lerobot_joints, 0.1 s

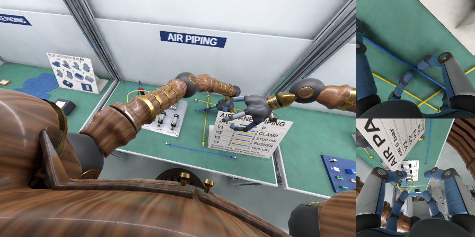R joints 72 102 -104 135 114 -44 -85, 471 -160 341, -3 58 -82, -68 59 44, 69, tips 0 -44 179, 44 0 179, 0 44 179, -44 0 179. L joints -17 76 -123 40 107 -58 52, 717 -194 0, 0 0 -100, -100 8 0, 20, tips 0 20 163, 146 0 157, 0 -20 163, -146 0 157. Torso joints 444. Base. Camera 102 13 872, 49 13 -86, 25 -97 0
{"right_j1.pos": 72.1, "right_j2.pos": 101.7, "right_j3.pos": -103.7, "right_j4.pos": 135.5, "right_j5.pos": 113.6, "right_j6.pos": -43.5, "right_j7.pos": -85.2, "right_grip.pos": 35, "right_thumb_x.pos": 0.0, "right_thumb_y.pos": -44.3, "right_thumb_z.pos": 178.6, "right_index_x.pos": 44.3, "right_index_y.pos": 0.1, "right_index_z.pos": 179.2, "right_middle_x.pos": -0.2, "right_middle_y.pos": 44.5, "right_middle_z.pos": 178.8, "right_ring_x.pos": -44.5, "right_ring_y.pos": 0.0, "right_ring_z.pos": 178.6, "left_j1.pos": -16.7, "left_j2.pos": 76.2, "left_j3.pos": -123.0, "left_j4.pos": 40.3, "left_j5.pos": 106.8, "left_j6.pos": -58.2, "left_j7.pos": 52.0, "left_grip.pos": 10, "left_thumb_x.pos": 0.0, "left_thumb_y.pos": 19.6, "left_thumb_z.pos": 162.7, "left_index_x.pos": 145.6, "left_index_y.pos": 0.3, "left_index_z.pos": 157.3, "left_middle_x.pos": 0.0, "left_middle_y.pos": -19.7, "left_middle_z.pos": 162.7, "left_ring_x.pos": -145.8, "left_ring_y.pos": 0.1, "left_ring_z.pos": 157.5, "t1.pos": 443.7, "forward.pos": 0.0, "left.pos": 0.0, "turn_left.pos": 0.0}

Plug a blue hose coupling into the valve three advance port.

{"right_j1.pos": 72.1, "right_j2.pos": 101.7, "right_j3.pos": -103.7, "right_j4.pos": 135.4, "right_j5.pos": 113.6, "right_j6.pos": -43.5, "right_j7.pos": -85.3, "right_grip.pos": 35, "right_thumb_x.pos": 0.0, "right_thumb_y.pos": -44.4, "right_thumb_z.pos": 178.6, "right_index_x.pos": 44.4, "right_index_y.pos": 0.1, "right_index_z.pos": 179.1, "right_middle_x.pos": -0.2, "right_middle_y.pos": 44.6, "right_middle_z.pos": 178.7, "right_ring_x.pos": -44.6, "right_ring_y.pos": 0.0, "right_ring_z.pos": 178.6, "left_j1.pos": -16.7, "left_j2.pos": 76.2, "left_j3.pos": -123.0, "left_j4.pos": 40.5, "left_j5.pos": 106.7, "left_j6.pos": -58.0, "left_j7.pos": 52.2, "left_grip.pos": 9, "left_thumb_x.pos": 0.0, "left_thumb_y.pos": 17.2, "left_thumb_z.pos": 162.8, "left_index_x.pos": 145.4, "left_index_y.pos": 0.3, "left_index_z.pos": 157.8, "left_middle_x.pos": 0.0, "left_middle_y.pos": -17.2, "left_middle_z.pos": 162.8, "left_ring_x.pos": -146.1, "left_ring_y.pos": 0.1, "left_ring_z.pos": 157.2, "t1.pos": 443.7, "forward.pos": 0.0, "left.pos": 0.0, "turn_left.pos": 0.0}
